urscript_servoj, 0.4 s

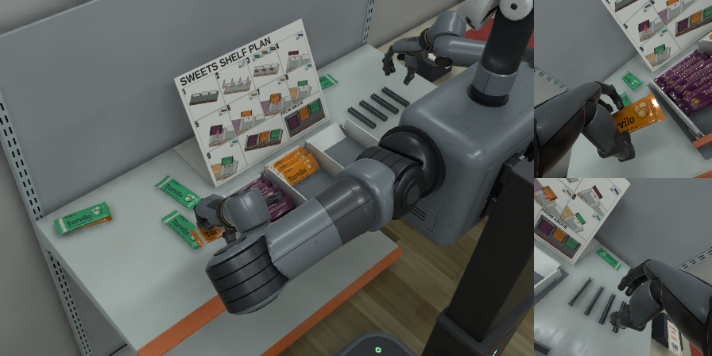R joints -21 70 -1 130 40 -55 39, 468 -373 154, 0 0 -100, 100 0 0, 42, tips 17 17 124, 26 76 125, 6 76 125, -13 40 67. L joints -13 96 -40 134 -5 -39 97, 403 312 88, 6 0 -100, -100 -4 -6, 24, tips 16 -19 108, 26 -74 108, 6 -45 63, -13 -42 57. Torso joints 799. Base. Camera -307 838 1194, 50 -47 -73, -66 -75 3
servoj([-0.3580, 1.2158, -0.0173, 2.2616, 0.6955, -0.9640, 0.6830]) # right
rq_move(143) # right
set_thumb([0.017, 0.017, 0.124]) # right
set_index([0.026, 0.076, 0.125]) # right
set_middle([0.006, 0.076, 0.125]) # right
set_ring([-0.013, 0.040, 0.067]) # right
servoj([-0.2303, 1.6715, -0.6990, 2.3325, -0.0896, -0.6785, 1.6973]) # left
rq_move(190) # left
set_thumb([0.016, -0.019, 0.108]) # left
set_index([0.026, -0.074, 0.108]) # left
set_middle([0.006, -0.045, 0.063]) # left
set_ring([-0.013, -0.042, 0.057]) # left
set_torso([0.799])
set_base([0.000, 0.000, 0.0000])

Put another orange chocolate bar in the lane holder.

servoj([-0.3613, 1.2181, -0.0102, 2.2624, 0.7026, -0.9639, 0.6803]) # right
rq_move(142) # right
set_index([0.027, 0.076, 0.125]) # right
set_middle([0.006, 0.075, 0.124]) # right
set_ring([-0.013, 0.040, 0.066]) # right
servoj([0.0786, 1.1773, -0.9004, 2.2478, -0.1713, -1.0318, 1.5036]) # left
rq_move(231) # left
set_thumb([0.017, -0.026, 0.106]) # left
set_index([0.026, -0.067, 0.106]) # left
set_torso([0.797])
